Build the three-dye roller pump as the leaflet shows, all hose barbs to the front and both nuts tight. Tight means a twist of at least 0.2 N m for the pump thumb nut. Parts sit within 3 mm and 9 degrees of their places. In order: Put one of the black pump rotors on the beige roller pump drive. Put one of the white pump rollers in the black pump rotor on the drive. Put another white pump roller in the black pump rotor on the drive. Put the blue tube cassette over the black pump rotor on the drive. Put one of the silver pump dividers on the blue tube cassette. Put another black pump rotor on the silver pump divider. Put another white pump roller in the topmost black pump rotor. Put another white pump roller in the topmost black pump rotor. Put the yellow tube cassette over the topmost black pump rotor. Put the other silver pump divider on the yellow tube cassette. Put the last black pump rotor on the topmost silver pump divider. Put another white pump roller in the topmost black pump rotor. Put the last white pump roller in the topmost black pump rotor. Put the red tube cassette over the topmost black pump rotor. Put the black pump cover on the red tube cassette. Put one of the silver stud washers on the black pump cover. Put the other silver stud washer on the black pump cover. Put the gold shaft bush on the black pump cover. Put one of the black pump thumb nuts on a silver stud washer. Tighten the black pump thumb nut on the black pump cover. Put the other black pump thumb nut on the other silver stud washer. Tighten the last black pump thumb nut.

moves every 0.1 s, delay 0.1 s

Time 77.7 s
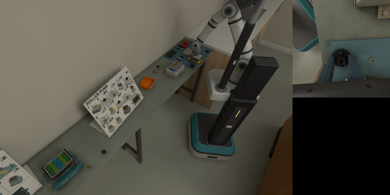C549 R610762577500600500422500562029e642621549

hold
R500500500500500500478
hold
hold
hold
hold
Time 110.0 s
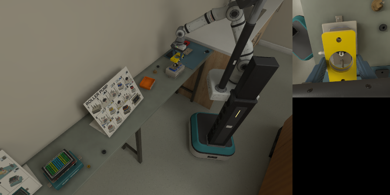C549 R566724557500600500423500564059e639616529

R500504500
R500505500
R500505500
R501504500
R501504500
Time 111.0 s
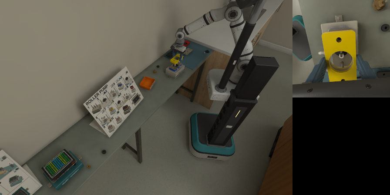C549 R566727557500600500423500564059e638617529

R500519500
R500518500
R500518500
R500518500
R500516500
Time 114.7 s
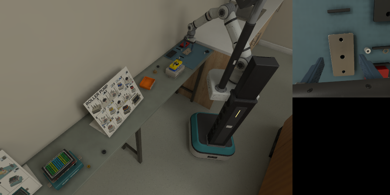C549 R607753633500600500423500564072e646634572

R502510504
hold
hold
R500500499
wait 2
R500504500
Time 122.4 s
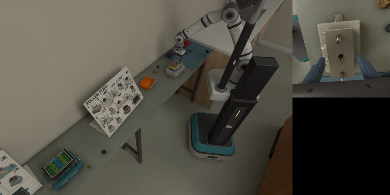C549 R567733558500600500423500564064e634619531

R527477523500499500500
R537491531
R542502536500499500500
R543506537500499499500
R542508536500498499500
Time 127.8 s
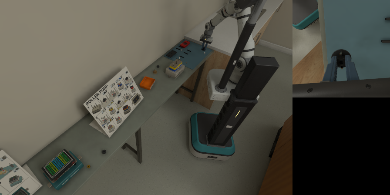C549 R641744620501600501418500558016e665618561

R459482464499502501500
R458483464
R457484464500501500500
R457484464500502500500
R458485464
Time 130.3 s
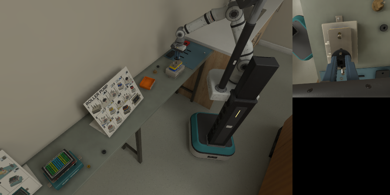C549 R566725557500600500423500564016e638616529

R501509500
R501509500
R500509500
R500508500
R500506500
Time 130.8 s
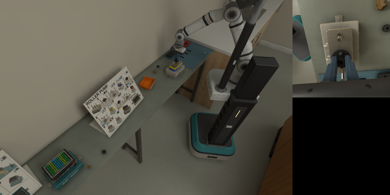C549 R566730557500600500423500564016e636617530

R500505500
R500506500
R500506500
hold
R500501500
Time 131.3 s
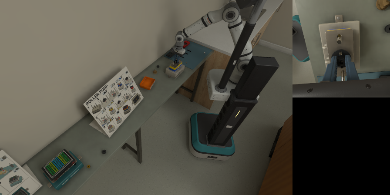C549 R566734557500600500423500564016e635619531

hold
hold
R500503500
R500507500
R500508500
R500505500500501500515
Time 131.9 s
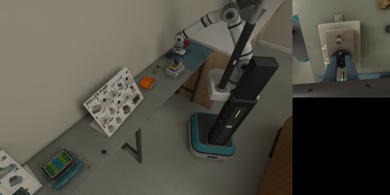C549 R566735557500600500423500564016e634619531

R501502500500501500507
R501501500500500500500
hold
hold
hold
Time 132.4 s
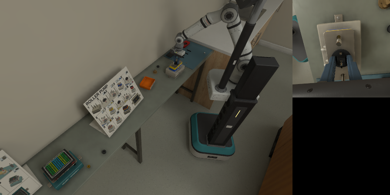C549 R566737557500600500423500564023e633620531

R500488500
R501476502
R511470509
R522473518
R533483528
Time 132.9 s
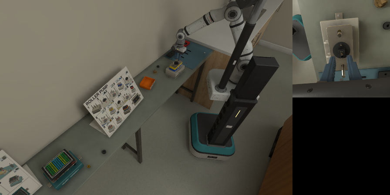C549 R569728559500600500423500564023e637617530

R539494534
R542502536
R542505536
R542507536
R542509536
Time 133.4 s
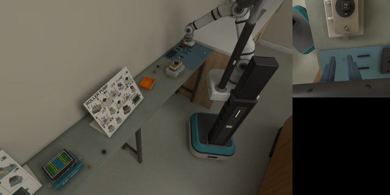C549 R589726576499600500423500564023e649612534

R542511535
R542511535
R542512535
R541513535
R541515535
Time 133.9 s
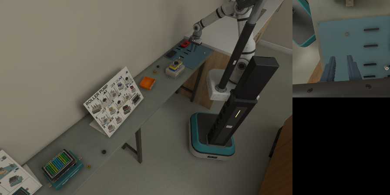C549 R611732594499600500423500564023e656612542

R541515535
R541516534
R540517534
R540519534
R539520534
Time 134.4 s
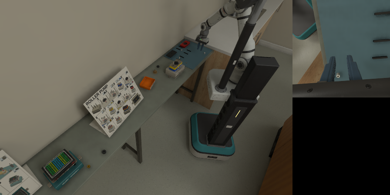C549 R631740611499600500424500564023e661615554

R537521531
R533522528
R528522523
R522521518
R514518512
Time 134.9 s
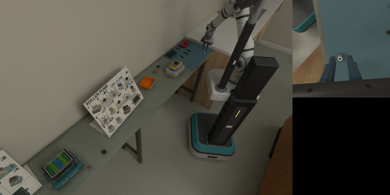C549 R648751626499600500424500564023e667622568

R508515507
R503509503
hold
hold
hold
hold
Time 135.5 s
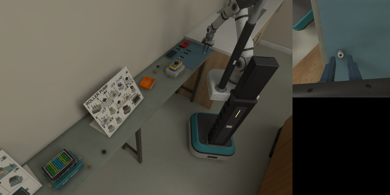C549 R651757628500600500424500564023e667626573

R500506500
R501511500
R501513500
R500510500
R500506499
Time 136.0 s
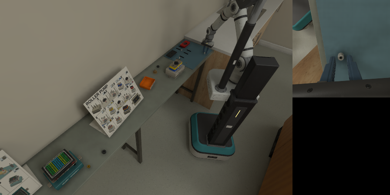C549 R652761629500600500424500564023e667628575

R500504499
R500502500
hold
hold
R500500500500500500477
hold
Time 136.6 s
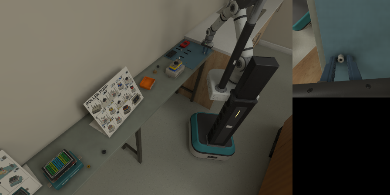C549 R651762628500600500424500564023e666629576

hold
hold
hold
hold
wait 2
R496490497
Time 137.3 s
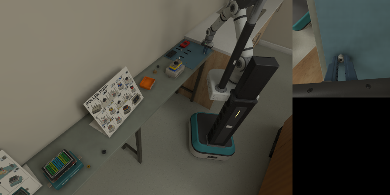C549 R651762628500600500424500564012e666629576

R491480492
R480474483
R470475475
R464476470
R462477468
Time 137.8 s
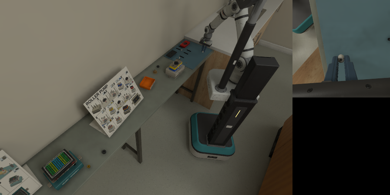C549 R642752621500600500424500564012e664623568

R461478467
R460480466
R460481466
R460481467
R460481467
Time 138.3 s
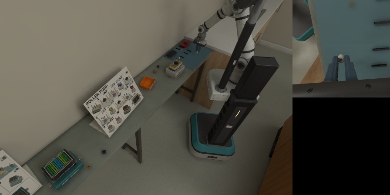C549 R622742604500600500424500564012e658616553

R459481467
R459482467
R459483466
R459483466
R459483466
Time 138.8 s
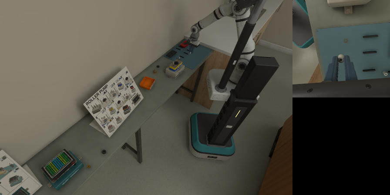C549 R601733587500600500424500564012e653613542

R459484466
R459486466
R461487467
R463489469
R468492474
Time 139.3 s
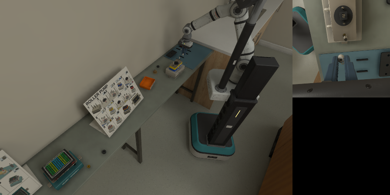C549 R581725570500600500423500564012e647613534

R473495478
R480499484
R486502489
R493503494
hold
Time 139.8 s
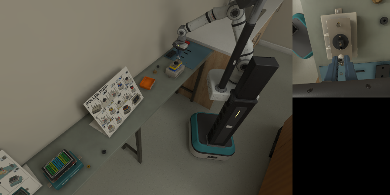C549 R570724561500600500423500564012e641615530

hold
hold
R500505501
R500510500
R500514500
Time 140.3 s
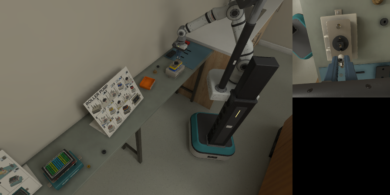C549 R570725561500600500423500564012e640615530

R500513500
R500511500
R500510500
R500509500
R500508500
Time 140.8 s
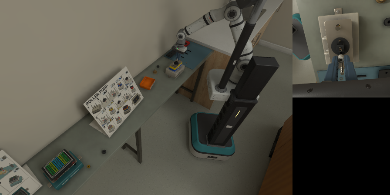C549 R570731561500600500423500564012e637617532

R501507500
R501507500
R500507500
R500506500
R500505500
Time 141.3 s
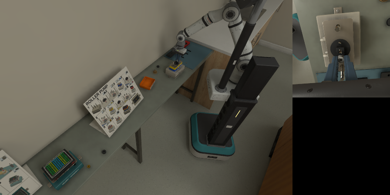C549 R570735561500600500423500564012e636618532

R500504500
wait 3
R500499500500500500514
R500500500500500500507
hold
hold
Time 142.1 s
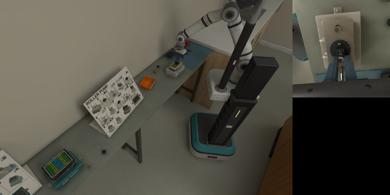C549 R570737561500600500423500564012e635619533

hold
hold
hold
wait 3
R500488500
R500475502500499500505
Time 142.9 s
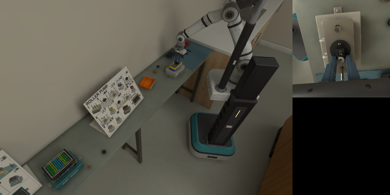C549 R570737561500600500423500564019e635619533

R503465511500494500500
R507466522500489500500
R511478537500483500500
R514493547500479500500
R516506552500476499500
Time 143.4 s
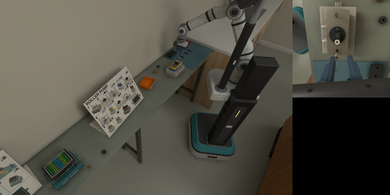C549 R572723569499600500415500553024e642615533

R516511552500474499500
R516515551501471500500
R515518550501470500500
R515520550501470500500
R515521550500470500500
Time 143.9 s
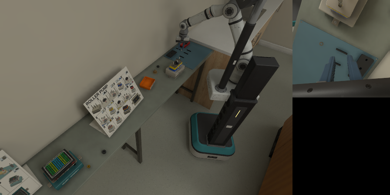C549 R580728595500600500400500508024e641620547

R515522549500470500500
R514524548501470500500
R514525547501472500500
R514526546501474500500
R513526543500478500500
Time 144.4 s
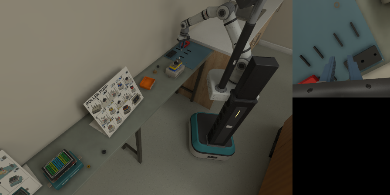C549 R588740620500600500409499458024e639630563

R512526540501482500500
R510523533501487500500
R509521527501491500500
R505517518
R504514512
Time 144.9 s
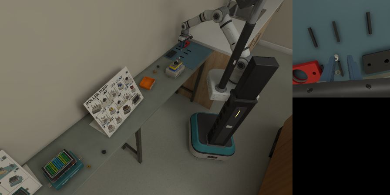C549 R593752639500600500425499433024e638643576

R501508505
hold
hold
R500499500
R500500500
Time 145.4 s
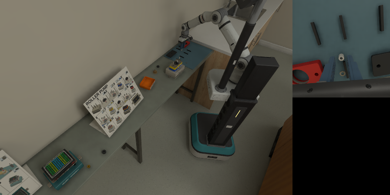C549 R594756642500600500426500433024e638646579

R500505500
R500511500
R500513500
R500510500
R500506499
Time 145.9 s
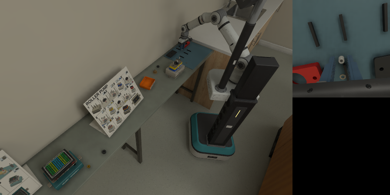C549 R594760642500600500426500433024e637648580

R500504499500499500500
hold
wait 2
R500500500500500500476
hold
hold
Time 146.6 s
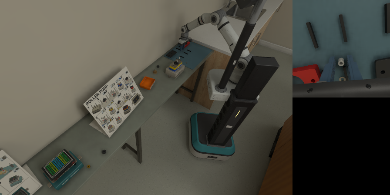C549 R594762642500600500427500432024e637649580

R500499500
hold
hold
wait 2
R499489497500501500500
R498478493500503500500
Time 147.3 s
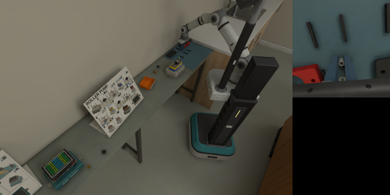C549 R594762642500600500427500432012e637649581

R493471479500508500500
R488472465500514500500
R484473456500519500500
R484475453499522500500
R484477452499524500500
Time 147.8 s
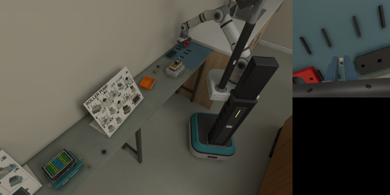C549 R590749630500600501416500447012e637638570

R484478451499526500500
R483478451500528500500
R483479451500529500500
R483480451499529500500
R483480450499529500500
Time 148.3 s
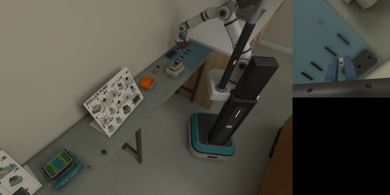C549 R581738605500600501400500490012e637626554

R483481450499529500500
R483481450500529500500
R483483450500527500500
R483483450500525501500
R483485451499521501500
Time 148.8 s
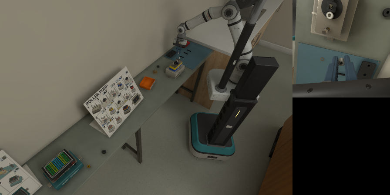C549 R572729580500600501408500539012e638619540

R484487454499518500500
R486490460499513500500
R488494467500508500500
R492499475500504500500
R494503483
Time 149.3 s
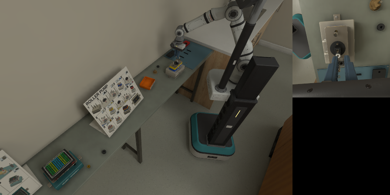C549 R565723558500600500423500563012e638616529

R497503491
hold
hold
hold
R500505500
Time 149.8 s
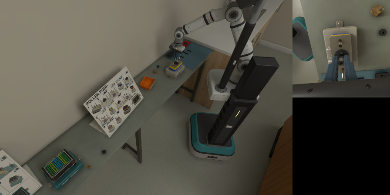C549 R563724553500600500423500564012e637616528

R500511500
R500514500
R500514500
R500512500
R500510500
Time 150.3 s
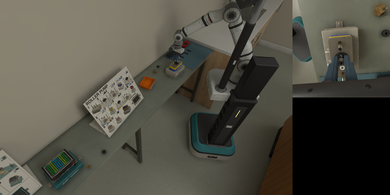C549 R563729553501600500423500564012e635618528

R500508500
R500508500
R500507500
R500507500
R500506500
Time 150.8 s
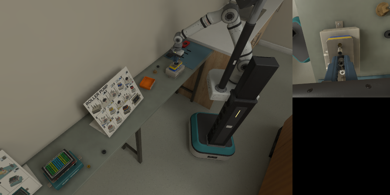C549 R563734554500600500423500564012e633619529

R501506500
R501505500
R500504500
hold
R500501500
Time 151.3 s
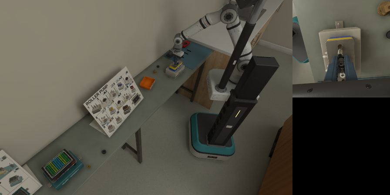C549 R563736554500600500423500564012e632620529

hold
hold
R500500500500500500514
R500500500500500500507
hold
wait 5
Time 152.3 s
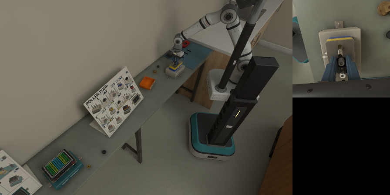C549 R563736554500600500423500564019e631620529

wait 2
R500487500
R501474503500500500540
R507470518500500501540
R513477536500500500540
R518488550499500500540
